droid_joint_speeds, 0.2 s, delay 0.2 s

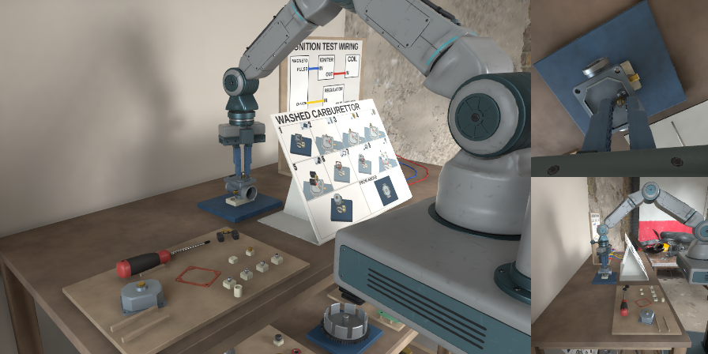R joints 6 51 18 83 -19 50 32, 655 56 102, -1 0 -100, -24 -97 0, 14. Torso joints 614. Base. Camera -223 633 407, 77 -57 -30, -60 -80 0

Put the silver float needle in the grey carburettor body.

[0.02, -0.11, 0.02, 0.02, 0.03, 0.09, -0.02, 0.87, 0.000, 0.000, 0.000, 0.00]
